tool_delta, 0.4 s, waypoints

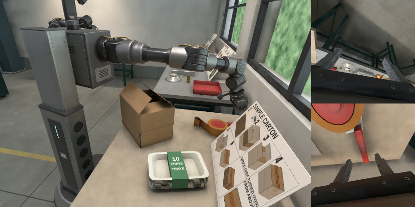R 469 490 844, 31 95 -1, 2 0 100, 60. L -391 310 1491, 46 88 7, -15 0 99, 110. Base. Camera 589, 1 45 89, 100 -2 0

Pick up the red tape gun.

R525502579500499500500 L500500501
